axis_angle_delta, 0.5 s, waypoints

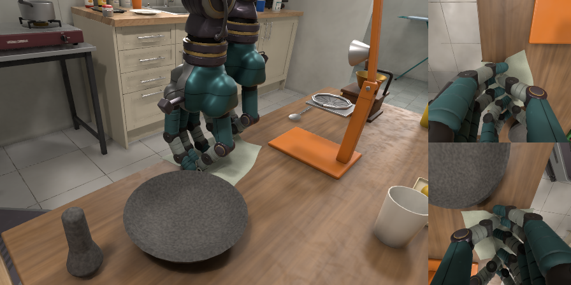R 856 -22 29, -1 3 -100, -82 57 2, 0, tips 0 -15 230, 37 -5 229, 0 13 235, -37 -8 229. L 930 89 51, -1 1 -100, 70 -71 -2, 0, tips 0 11 229, 37 9 228, 0 -15 236, -37 4 228. Camera 863 -561 399, 4 86 -52, 100 -1 7

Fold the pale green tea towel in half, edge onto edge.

right position: -0.2 0.0 -0.2; rotation: -0.43 0.90 0.04 0.1; gripper: 0.0; thumb: 0.0 2.3 -1.2; index: 0.0 0.0 0.0; middle: 0.0 -2.0 -0.8; ring: 0.0 -0.1 0.0
left position: 0.0 0.0 0.1; rotation: -0.04 -1.00 0.05 0.3; thumb: 0.0 -2.1 -1.2; index: 0.0 0.1 0.0; middle: 0.0 2.2 -0.9; ring: 0.0 0.1 0.0
